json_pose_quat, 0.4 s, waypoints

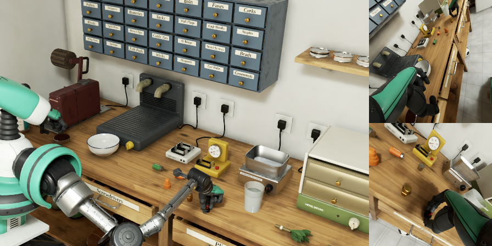R 499 -525 16, 0 0 -100, 100 0 0, 18, tips 15 29 124, 24 61 126, 7 63 126, -10 41 61, -22 40 55. L 400 190 152, 0 0 -100, -71 71 0, 20, tips 17 -22 107, 17 -71 108, 6 -43 74, -10 -40 66, -21 -39 59. Camera -702 -1159 1018, 76 48 -43, 54 -84 3
{"right": {"position": [0.499, -0.525, 0.016], "rotation": [0.001, -0.707, -0.707, 0.001], "gripper": 0.018, "thumb": [0.015, 0.029, 0.124], "index": [0.024, 0.061, 0.126], "middle": [0.007, 0.063, 0.126], "ring": [-0.010, 0.041, 0.061], "little": [-0.022, 0.040, 0.055]}, "left": {"position": [0.400, 0.190, 0.152], "rotation": [0.002, -0.381, 0.924, 0.000], "gripper": 0.020, "thumb": [0.017, -0.022, 0.107], "index": [0.017, -0.071, 0.108], "middle": [0.006, -0.043, 0.074], "ring": [-0.010, -0.040, 0.066], "little": [-0.021, -0.039, 0.059]}}

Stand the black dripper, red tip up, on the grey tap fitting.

{"right": {"position": [0.502, -0.523, 0.044], "rotation": [0.000, -0.707, -0.707, 0.000], "gripper": 0.004, "thumb": [0.016, 0.034, 0.123], "index": [0.023, 0.059, 0.125], "middle": [0.007, 0.061, 0.125], "little": [-0.021, 0.040, 0.055]}, "left": {"position": [0.399, 0.190, 0.152], "gripper": 0.019, "index": [0.017, -0.070, 0.108], "ring": [-0.010, -0.041, 0.066], "little": [-0.021, -0.040, 0.059]}}
